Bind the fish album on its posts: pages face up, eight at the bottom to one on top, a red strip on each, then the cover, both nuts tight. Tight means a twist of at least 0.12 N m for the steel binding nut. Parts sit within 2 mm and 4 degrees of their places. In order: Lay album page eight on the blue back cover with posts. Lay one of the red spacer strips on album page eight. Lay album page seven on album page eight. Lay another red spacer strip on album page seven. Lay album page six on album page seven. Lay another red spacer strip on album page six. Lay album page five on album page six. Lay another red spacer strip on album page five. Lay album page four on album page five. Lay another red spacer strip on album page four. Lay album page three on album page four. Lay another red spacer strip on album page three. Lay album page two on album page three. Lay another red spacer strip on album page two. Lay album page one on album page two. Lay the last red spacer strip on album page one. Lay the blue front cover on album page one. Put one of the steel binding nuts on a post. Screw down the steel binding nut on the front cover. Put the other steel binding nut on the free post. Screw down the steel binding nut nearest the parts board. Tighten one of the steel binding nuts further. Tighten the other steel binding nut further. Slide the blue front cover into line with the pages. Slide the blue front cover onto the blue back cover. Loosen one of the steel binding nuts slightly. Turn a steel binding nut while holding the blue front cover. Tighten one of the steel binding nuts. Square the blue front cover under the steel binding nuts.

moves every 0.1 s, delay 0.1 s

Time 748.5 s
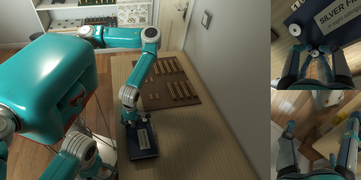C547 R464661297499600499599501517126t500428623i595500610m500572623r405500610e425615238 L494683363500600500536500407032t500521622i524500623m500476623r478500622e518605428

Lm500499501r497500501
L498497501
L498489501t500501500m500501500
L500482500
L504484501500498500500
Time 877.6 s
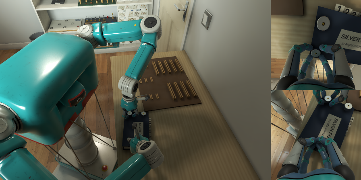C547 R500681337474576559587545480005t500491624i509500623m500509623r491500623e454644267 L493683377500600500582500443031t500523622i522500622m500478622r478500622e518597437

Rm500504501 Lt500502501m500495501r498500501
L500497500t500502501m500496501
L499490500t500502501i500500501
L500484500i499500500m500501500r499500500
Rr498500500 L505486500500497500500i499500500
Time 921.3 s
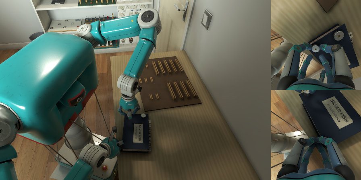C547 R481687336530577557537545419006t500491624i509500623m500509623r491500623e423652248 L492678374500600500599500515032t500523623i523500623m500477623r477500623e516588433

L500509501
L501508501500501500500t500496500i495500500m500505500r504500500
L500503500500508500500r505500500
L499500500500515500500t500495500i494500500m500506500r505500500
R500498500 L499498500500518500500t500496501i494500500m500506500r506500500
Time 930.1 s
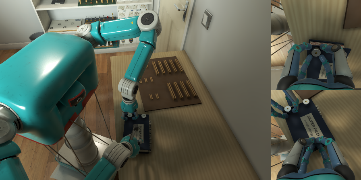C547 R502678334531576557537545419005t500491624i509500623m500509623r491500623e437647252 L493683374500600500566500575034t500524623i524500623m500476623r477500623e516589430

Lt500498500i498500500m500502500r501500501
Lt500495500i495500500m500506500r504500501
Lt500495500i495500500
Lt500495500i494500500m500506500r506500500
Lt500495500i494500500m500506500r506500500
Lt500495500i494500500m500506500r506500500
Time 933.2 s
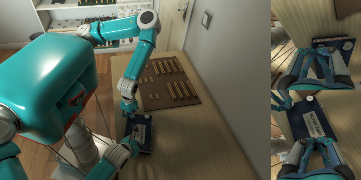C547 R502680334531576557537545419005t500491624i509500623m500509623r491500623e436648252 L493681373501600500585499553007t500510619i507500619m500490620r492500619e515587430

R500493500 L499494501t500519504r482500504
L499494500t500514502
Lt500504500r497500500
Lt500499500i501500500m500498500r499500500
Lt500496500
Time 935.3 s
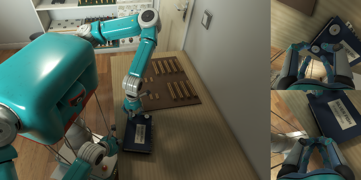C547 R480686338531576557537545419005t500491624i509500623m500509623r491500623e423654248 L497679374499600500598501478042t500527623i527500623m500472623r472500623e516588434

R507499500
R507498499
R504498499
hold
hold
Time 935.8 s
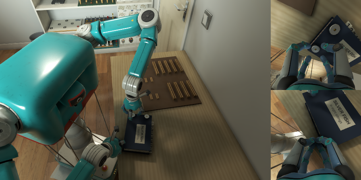C547 R483687337531576557537545419005t500491624i509500623m500509623r491500623e424654249 L497679374499600500598501478042t500527623i527500623m500472623r472500623e516588434

R497499501
R493497501
R493489501
R497481500e506489496
R501478500
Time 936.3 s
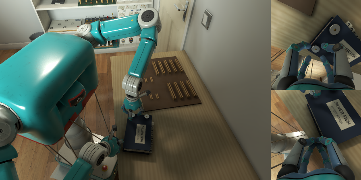C547 R481684337531576557537545419005t500491624i509500623m500509623r491500623e424653249 L497679374499600500598501478042t500527623i527500623m500472623r472500623e516588434

R505480500
R514488498
R525496497
R532499496
R534500495
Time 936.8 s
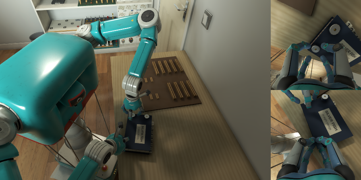C547 R489678336531576557537545419005t500491624i509500623m500509623r491500623e429649249 L497679374499600500598501478042t500527623i527500623m500472623r472500623e516588434

R533499495
R530499496
R520500497
R510501499
R503504500500500500500
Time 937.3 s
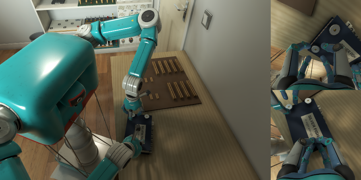C547 R504679334531576557537545419005t500491624i509500623m500509623r491500623e437647253 L497679374499600500598501478042t500527623i527500623m500472623r472500623e516588434

R500507500
R499506500
R499503500
hold
R499501500
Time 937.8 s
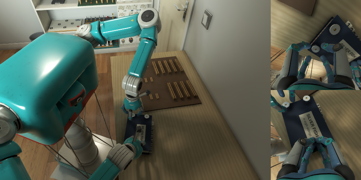C547 R505682334531576557537545419005t500491624i509500623m500509623r491500623e437649254 L497679374499600500598500478042t500527623i527500623m500472623r472500623e516588434

R499495500
R498490500
R495489500
R490492501
R479495503
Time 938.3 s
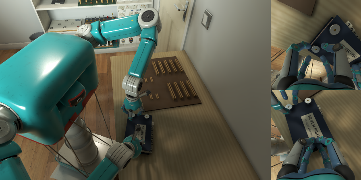C547 R503679334531576557537545419005t500491624i509500623m500509623r491500623e437648253 L497679374499600500598501478042t500527623i527500623m500472623r472500623e516588434

R469497505e486499491
R465497505
R464498505
R467498505
R471499505
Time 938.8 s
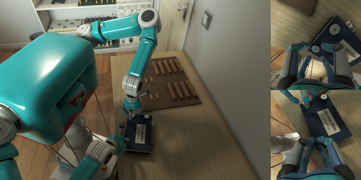C547 R486678337531576557537545419005t500491624i509500623m500509623r491500623e430648249 L497679374499600500598501478042t500527623i527500623m500472623r472500623e516588434

R481506503
R492513502
R498518501
R499518501
R499510500
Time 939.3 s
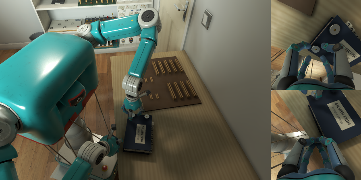C547 R480685338530577557537545419005t500491624i509500623m500509623r491500623e424652248 L497679374499600500598501478042t500527623i527500623m500472623r472500623e516588434

R499503500
hold
hold
R501498500 L499500500t500496500i496500500m500504500r504500500
R502498500 L500502501t500496499i495500499m500505499r506500499
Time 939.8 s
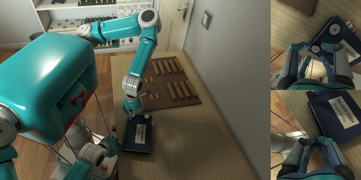C547 R480687338530577557537545419005t500491624i509500623m500509623r491500623e423654249 L497679374499600500598501478042t500527623i527500623m500472623r472500623e516588434

R504498500 L500505501500501499500t500497500i497500500m500503500r503500500
R505498500 L500507500t500496499i494500498m500506498r506500498
R505498499 L499506500t500491497i488500495m500513495r513500495
R503498499 L500503500t500501501i501500501m500500501r499500501
R501498500 Lt500503501m500496502r496500502
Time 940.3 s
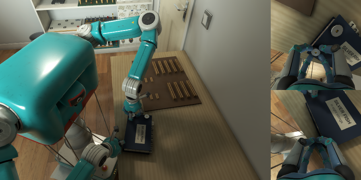C547 R482687337530577557537545419005t500491624i509500623m500509623r491500623e424654249 L497682374500600500597500477023t500519621i518500620m500482620r483500621e516590433

hold
hold
Li501500500
L499498500500503500500t500496500i495500500m500504500r504500500
L499498500500518500500m500505500r505500500
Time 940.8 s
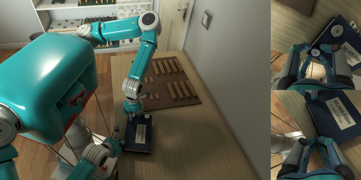C547 R483687337530577557537545419005t500491624i509500623m500509623r491500623e424654249 L497683374500600500597500477033t500523623i524500623m500477623r477500623e517590433

L499498501500534500500t500495500i495500500m500505500r505500500
L499498501500542500500t500495500i494500500m500505500r506500500
L499499500500540500500t500495500i494500500m500505500r506500500e500501499
L500499500500525500500t500501500i499500500m500505500r503500500
Lm500506500r500500499
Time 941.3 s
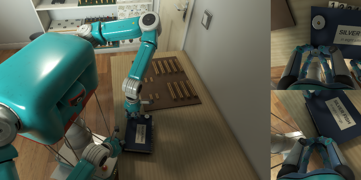C547 R483687337530577557537545419005t500491624i509500623m500509623r491500623e424654249 L497682374500600500565500424020t500517623i517500624m500483624r484500624e517591433

Lt500497499i494500498m500504498r505500498
Lt500490496i486500493m500512493r514500493
Lt500488495i483500492m500515491r517500492
Lt500494497i490500495m500509495r510500495
Lt500504499i502500498m500497498r498500498
Lt500510500i511500500m500489500r489500500
Lt500511500i512500500m500488500r488500500
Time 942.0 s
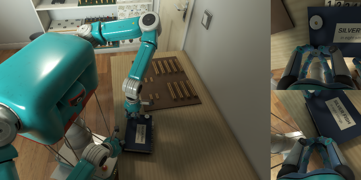C547 R483687337530577557537545419005t500491624i509500623m500509623r491500623e424654249 L497683374500600500563500423021t500517623i517500623m500483623r483500623e517591433

Lr489500501
Lt500503500i505500500m500495500r495500500
Li501500500m500499500r499500500
L499497500
L499492500
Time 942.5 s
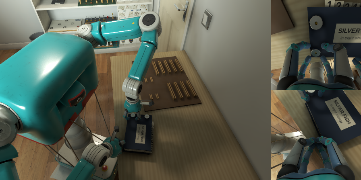C547 R483687337530577557537545419005t500491624i509500623m500509623r491500623e424654249 L497683374500600500563500423043t500528623i528500623m500472623r472500623e517591433

L499487501
L499488501
L499492500
hold
hold
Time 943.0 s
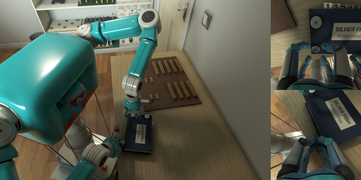C547 R483687337530577557537545419005t500491624i509500623m500509623r491500623e424654249 L497679374500600500563500423042t500528623i528500623m500472623r472500623e516589435

hold
L499500500i498500500m500501500r502500500
L499502500t500495499i492500498m500507498r508500498
L499505500t500497500i497500500m500503500r503500500
L499507500t500497500i495500499m500505499r505500499
L499506501t500492498i488500496m500512496r512500496
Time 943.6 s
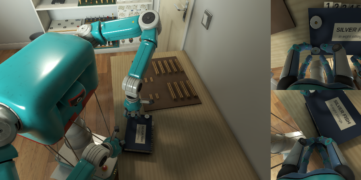C547 R483687337530577557537545419005t500491624i509500623m500509623r491500623e424654249 L497681374500600500563500423035t500525623i523500622m500476622r477500623e517590434

L499504501t500499500i498500500m500502500r502500500
Lt500494498i492500497m500508497r508500497
L500500500t500503502i506500503m500494503r493500503
Li506500502r494500502
hold
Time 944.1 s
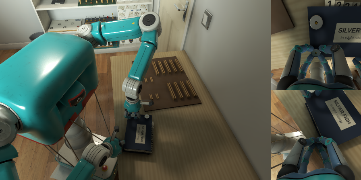C547 R483687337530577557537545419005t500491624i509500623m500509623r491500623e424654249 L497683374500600500563500423027t500521622i519500622m500481622r481500622e517592434

L499498500500501500500t500497501i497500501m500503501r503500501
L499498500500504500500t500495500
L499498500500507500500t500494500i495500500m500506500r505500500
L499498501500508500500t500494500i494500500m500506500r506500500
L500498501500508500500t500494500i494500500m500506500r506500500e499497499
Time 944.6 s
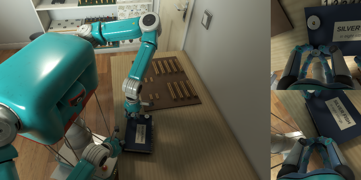C547 R483687337530577557537545419005t500491624i509500623m500509623r491500623e424654249 L497683374500600500557500418023t500518624i518500624m500482624r482500623e517592434

L500498500500509500500t500498499i498500499m500502499r502500499
L499499500500509499500t500494496i492500495m500509495r508500495
L499499500499508500500t500489494i485500491m500516491r515500491
L499498500500508500500t500486492i479500488m500521487r520500488
L500497500500505500500i481500489m500519489r518500490
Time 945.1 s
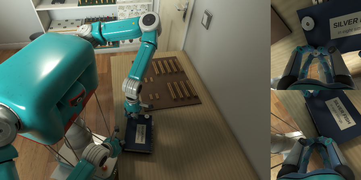C547 R483687337530577557537545419005t500491624i509500623m500509623r491500623e424654249 L497683374500600500544500410015t500514622i515500622m500486623r486500622e517592434

hold
hold
Lm500520488
hold
hold
L499497500
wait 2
Lt500492496i489500495m500512495r511500495
Lt500499500i499500500m500501500r501500500
Lt500501500i501500500m500499500r499500500
Lt500502500i502500500m500498500r498500500
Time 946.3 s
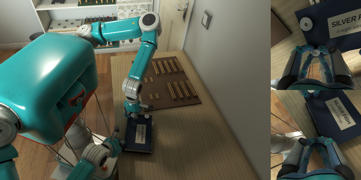C547 R483687337530577557537545419005t500491624i509500623m500509623r491500623e424654249 L497683374500600500541500409022t500517624i518500624m500482624r483500624e517592434

Lt500503499i503500499m500497499r497500499
Lt500508499i507500499m500493499r492500499
Lt500509500i509500500m500491500r491500500
Li507500500m500493500
hold
hold
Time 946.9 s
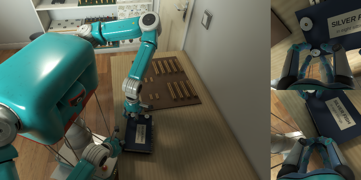C547 R483687337530577557537545419005t500491624i509500623m500509623r491500623e424654249 L497683374500600500541500409040t500526623i526500623m500473623r474500623e517591434

L499495501
L499489501
L499487500
L499490500
L499494500
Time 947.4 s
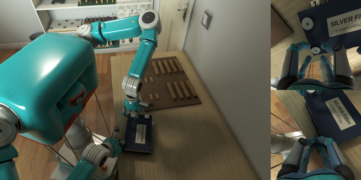C547 R483687337530577557537545419005t500491624i509500623m500509623r491500623e424654249 L497680374500600500541500409042t500527623i528500623m500472623r473500623e517590435

L500496500
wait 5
L499499501
hold
L499499500
L499499500
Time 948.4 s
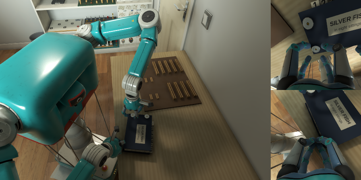C547 R483687337530577557537545419005t500491624i509500623m500509623r491500623e424654249 L497679374500600500541500409042t500527623i528500623m500472623r473500623e516589435

hold
L499498500500499500500t500497500i497500500m500504500r503500500
L499498500500491500500t500495498i495500498m500506498r506500498
L499498500500480500500t500497500i498500500m500503500r503500500
L500500500500468500500t500496499i495500499m500506498r506500498e499497498
L500502500500459500500t500492497i489500496m500512495r512500495
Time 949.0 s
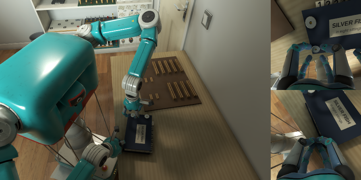C547 R483687337530577557537545419005t500491624i509500623m500509623r491500623e424654249 L497679374500600500554500416034t500524622i524500622m500476622r476500622e516589435

L499504500500457500500t500501501i500500501m500499501r499500501
L499507501500460500500t500503501
L499507501500472500500t500505502m500493503r493500503
L499504500500486500500t500497501i498500501m500502501r502500501
Li496500500m500505500e499498497
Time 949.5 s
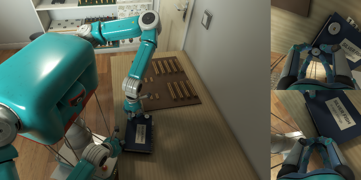C547 R483687337530577557537545419005t500491624i509500623m500509623r491500623e424654249 L497682374500600500596500471033t500523623i523500623m500477623r477500623e517590434

L500499500500499500500t500495500i495500500r505500500
Lt500494500i495500500m500505500r505500500
Lt500494500i495500500m500505500r505500500
Lt500499500i499500500m500503500r505500500
Lt500496498i495500498m500505498r505500498
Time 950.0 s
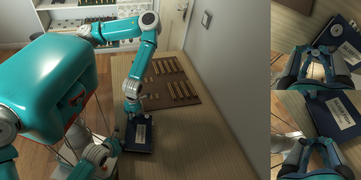C547 R483687337530577557537545419005t500491624i509500623m500509623r491500623e424654249 L497683374500600500597500475021t500516624i518500623m500482624r483500624e516590433

Lt500491495i487500494m500512494r512500494
Lt500488494i484500492m500516492r515500492
Lm500515492r515500492
Li484500491m500516491r516500491
Lt500487493i482500490m500518490r518500490
L499498500500501499500t500485492i480500489m500521488r520500488
L499498500500506499500i479500489r521500488
L499498500500512500500
L499498501500515500500i479500488
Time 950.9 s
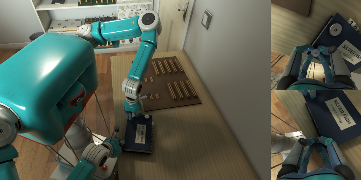C547 R483687337530577557537545419005t500491624i509500623m500509623r491500623e424654249 L497683374501600500595499469019t500516623i517500623m500483623r484500623e516590433

L499498501500514500500
L499499500500509500500t500487493m500519489
hold
L502498499500500500500i492500496m500510495r508500496
Lt500495498m500509495
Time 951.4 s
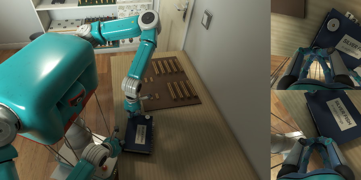C547 R482687337530577557537545419005t500491624i509500623m500509623r491500623e424654249 L497681374501600500590499457000t500506618i505500617m500494618r495500617e516590433

Li491500495m500510494r509500495
Lt500493497
Li491500495
L500498500m500511494
L499493500t500503504i504500505m500497504r496500505
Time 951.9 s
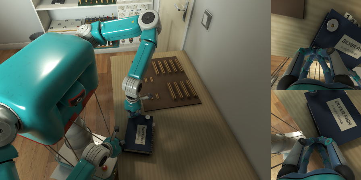C547 R483687337530577557537545419005t500491624i509500623m500509623r491500623e424654249 L497681374501600499590499457000t500506619i504500618m500494618r496500618e516589433

L499490500t500503504
Lt500500503i502500504m500499503r498500504
Lt500510500i512500501m500489501r488500501
Lt500517500i519500501m500482501r480500501
L499497501t500517500i518500500m500483500r482500500
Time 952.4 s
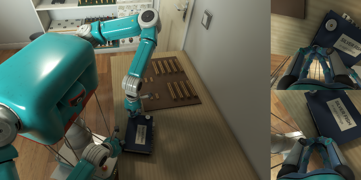C547 R483687337530577557537545419005t500491624i509500623m500509623r491500623e424654249 L497679374501600499590499457013t500513623i513500623m500487623r488500623e516588434

hold
L500498500
hold
hold
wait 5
L499500500500490500500t500498500i498500500m500501500r502500500
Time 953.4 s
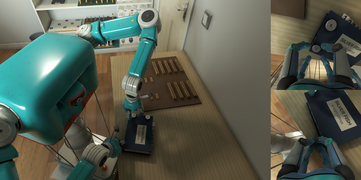C547 R483687337530577557537545419005t500491624i509500623m500509623r491500623e424654249 L497679374501600500590499457042t500527623i528500623m500472623r473500623e516588434

L499501500500480500500t500494498i493500498m500507498r507500498
L500504500500473500500t500497500i497500500m500503500r503500500
L501506500500471500500t500497499i496500499m500504499r504500499
L501506500500480500500t500493498i491500497m500509497r509500497e500502496
L501505500499492500500t500501501i501500501m500499501r499500501
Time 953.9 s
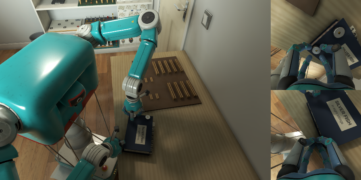C547 R483687337530577557537545419005t500491624i509500623m500509623r491500623e424654249 L498681374501600500600499493034t500523623i524500622m500476622r477500622e516590433

L500502499499498500500t500503501
Lt500499501i500500502m500499502r500500502
Lt500496501i496500501m500503501r504500501
Lt500495500i495500500m500505500r505500500
Lt500499499i498500499m500502499r502500499
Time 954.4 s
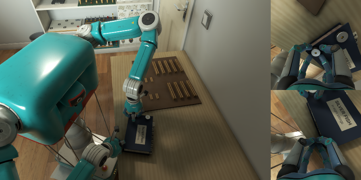C547 R483687337530577557537545419005t500491624i509500623m500509623r491500623e424654249 L498683373501600499600499501029t500520623i521500623m500478623r479500623e516590433

Lt500494498i492500497m500508497r508500497
Lt500498500i498500500m500502500r501500500
Lt500496499i494500498m500505498r505500498
Lt500494497i490500495m500509496r510500495
Lt500491496i487500494m500512494r513500494
L500498500500501500500t500494497i490500496m500509496r510500496
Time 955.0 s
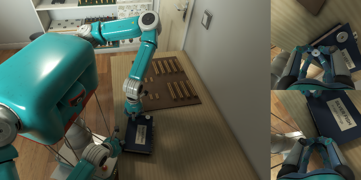C547 R483687337530577557537545419005t500491624i509500623m500509623r491500623e424654249 L498683374501600499600499501019t500516622i516500622m500484622r485500622e516590433

L500498501500509499500i492500497m500507497r508500497
L500498501500515499500t500495498m500506498r507500497
L500498500500511500500t500496498i493500497m500506498r507500497
Lt500497498i494500497m500505498r506500497
Lt500497499i495500498m500505498r505500498
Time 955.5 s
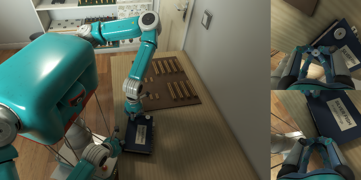C547 R483687337530577557537545419005t500491624i509500623m500509623r491500623e424654249 L498683374501600499599499486019t500516622i516500623m500484622r484500622e516590433

Lt500497499m500504498r505500498
L499499500500502500500t500495498i491500496m500507496r508500496
L499499500500509500500i491500496m500507497r508500497
L499499500500515500500t500495498i492500496r507500497
L499499500500511500500
hold
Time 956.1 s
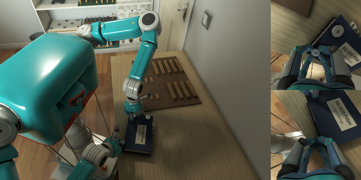C547 R483687337530577557537545419005t500491624i509500623m500509623r491500623e424654249 L498683374501600499596499473021t500517623i517500623m500483622r484500623e517591433

L499499500500501500500
Lt500494497i490500496m500508497r509500496
L499498500500502500500
L499498500500509500500
L500499500500516499500e500498500
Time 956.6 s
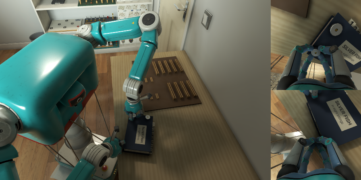C547 R483687337530577557537545419005t500491624i509500623m500509623r491500623e424654249 L498683374501600499595499469021t500517623i518500623m500483622r484500623e517591433

L500498501500512499500
Lt500495498
hold
hold
L499499500500509500500i492500497
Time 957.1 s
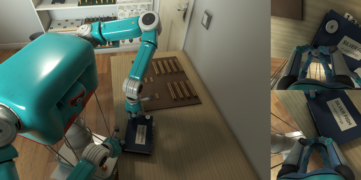C547 R483687337530577557537545419005t500491624i509500623m500509623r491500623e424654249 L498683374501600499589499455016t500515622i515500622m500485622r486500622e517590433

L499499500500516500500t500498499i495500498m500504498r505500498
L499498500500511500500t500499500i496500499m500503499r504500499
L499498500500504500500i496500498m500502499r503500499
Li496500498
L500499500t500498499i496500498m500502499r503500498
